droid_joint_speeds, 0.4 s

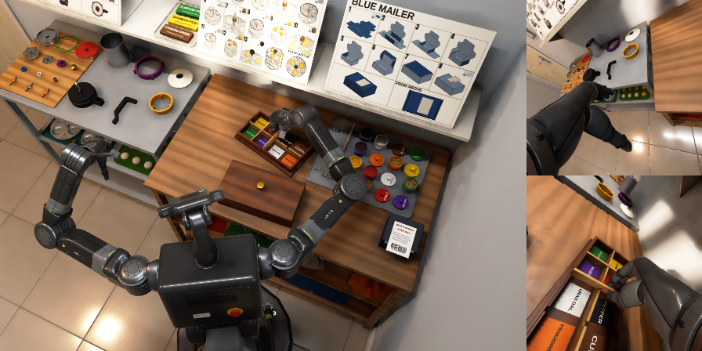R joints 101 53 -73 80 96 -65 -16, 645 -276 61, 3 4 -100, 75 66 5, 0, tips 14 38 124, 23 53 126, 6 54 125, -10 43 56, -22 41 51. L joints 97 58 -30 111 75 -116 38, 479 328 229, 0 0 -100, -100 0 0, 96, tips 15 12 123, 21 -106 124, 4 -106 125, -13 -107 122, -28 -104 102. Torso joints 129. Base. Camera -338 -150 1471, 49 -3 -87, -11 -99 -3

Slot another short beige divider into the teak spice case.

[-0.09, 0.00, 0.00, 0.00, -0.02, 0.06, -0.02, 1.00, 0.000, 0.000, 0.000, 0.000, 0.000, 0.000, 0.000, 0.000, 0.000, 0.000, 0.000, 0.000, 0.000, 0.000, 0.000, 0.00, 0.00, 0.00, 0.00, 0.00, 0.00, 0.00, 0.00, 0.000, 0.000, 0.000, 0.000, 0.000, 0.000, 0.000, 0.000, 0.000, 0.000, 0.000, 0.000, 0.000, 0.000, 0.000, 0.000, 0.000, 0.000, 0.000]
